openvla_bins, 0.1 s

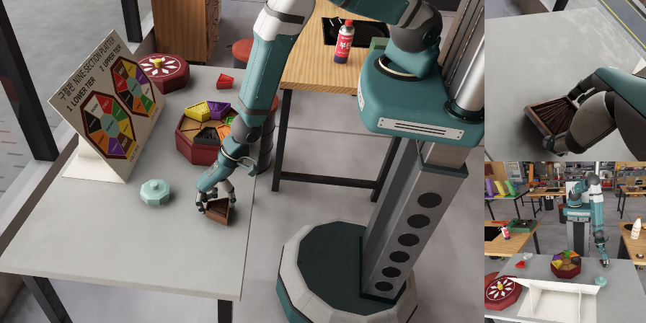R -65 119 1012, 16 80 58, -98 22 -3, 39, tips 15 10 124, 15 85 126, 6 43 68. Base. Camera 793, 3 -75 -67

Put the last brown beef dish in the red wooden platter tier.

128 128 128 137 113 118 63 128 128 128 128 128 128 128 128 127 128 128 128
